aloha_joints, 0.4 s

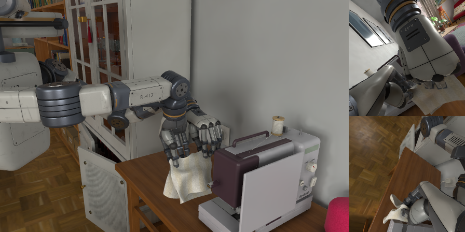R joints 94 2 -92 53 106 -80 -71, 505 38 148, 27 -28 -92, -44 82 -38, 0, tips 14 31 123, 21 46 124, 4 46 125, -13 47 122, -28 49 109. L joints 44 25 -20 82 66 -63 -29, 588 97 155, 28 -31 -91, -63 65 -41, 0, tips 16 -32 124, 21 -46 124, 3 -44 123, -12 -47 121, -27 -49 110. Torso joints 491. Camera 651 -641 512, -20 93 -32, 98 21 0
[0.777, 0.433, -0.352, 1.438, 1.144, -1.102, -0.506, 0.00, 0.016, -0.032, 0.124, 0.021, -0.046, 0.124, 0.003, -0.044, 0.123, -0.012, -0.047, 0.121, -0.027, -0.049, 0.110, 1.635, 0.036, -1.604, 0.924, 1.848, -1.402, -1.245, 0.00, 0.014, 0.031, 0.123, 0.021, 0.046, 0.124, 0.004, 0.046, 0.125, -0.013, 0.047, 0.122, -0.028, 0.049, 0.109, 0.491]

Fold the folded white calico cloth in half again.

[0.787, 0.420, -0.355, 1.423, 1.131, -1.084, -0.508, 0.00, 0.019, -0.064, 0.110, 0.018, -0.029, 0.115, 0.005, -0.038, 0.120, -0.012, -0.047, 0.122, -0.027, -0.049, 0.110, 1.635, 0.034, -1.605, 0.901, 1.844, -1.414, -1.264, 0.00, 0.019, 0.061, 0.110, 0.018, 0.028, 0.115, 0.005, 0.037, 0.120, -0.013, 0.047, 0.122, -0.028, 0.049, 0.109, 0.491]
